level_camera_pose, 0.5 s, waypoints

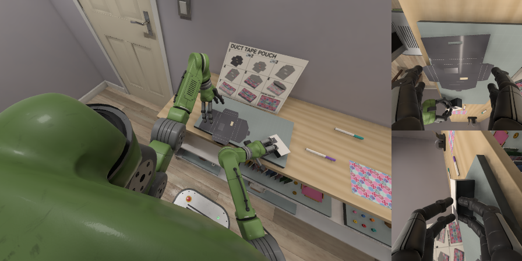R 359 578 267, 91 26 32, -24 97 -9, 8, tips 18 -13 145, 18 10 144, -18 10 145, -18 -11 145. L 98 547 459, 35 92 -20, 49 0 87, 126, tips 19 74 146, 18 -74 146, -18 -74 147, -18 74 147. Base. Camera 652, 0 85 52, 100 0 0
R590644317591526532476597491008t500500500i500500500m500500500r500500500 L525637365535592480549500587126t500500500i500500500m500500500r500500500 B500500500

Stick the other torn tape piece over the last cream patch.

R590645317591526532476597491008t500503501i500501502m500502502r500498502 Li500501501r500499500
